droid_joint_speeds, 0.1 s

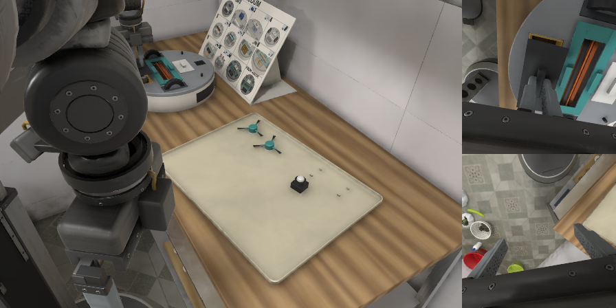R joints 107 25 -98 143 -77 9 -152, 349 -168 336, 0 0 -100, 0 100 0, 110. L joints 83 126 -128 100 -46 -3 6, 9 676 122, 0 0 -100, 83 56 0, 11. Torso joints 880. Base. Camera 478 -370 668, -12 76 -64, 99 16 0

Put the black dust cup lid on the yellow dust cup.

[0.00, 0.01, 0.00, 0.01, 0.00, 0.00, 0.00, 0.00, 0.16, -0.04, -0.25, -0.14, 0.12, 0.00, -0.02, 1.00, 0.000, 0.000, 0.000, 0.00]
